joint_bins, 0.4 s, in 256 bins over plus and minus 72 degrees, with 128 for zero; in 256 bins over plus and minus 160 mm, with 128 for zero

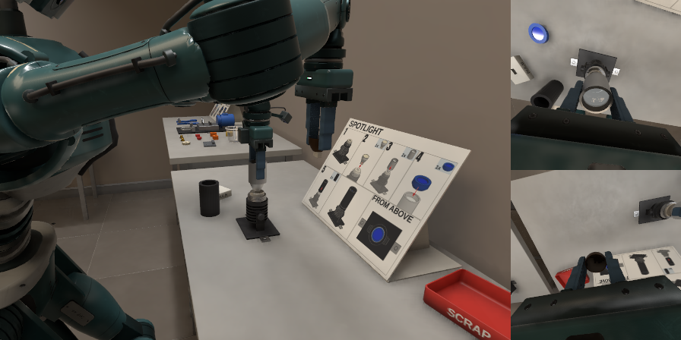R joints 105 36 -88 85 -78 102 -129, 504 -181 292, 0 0 -100, 0 100 0, 34. L joints 86 25 -83 91 -94 95 62, 481 76 160, 0 0 -100, -6 -100 0, 47. Torso joints 387. Base. Camera 209 -683 419, 32 90 -30, 94 -33 0

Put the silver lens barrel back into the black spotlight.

128 128 128 128 128 128 128 65 126 128 127 128 126 126 128 95 128 128 128 128
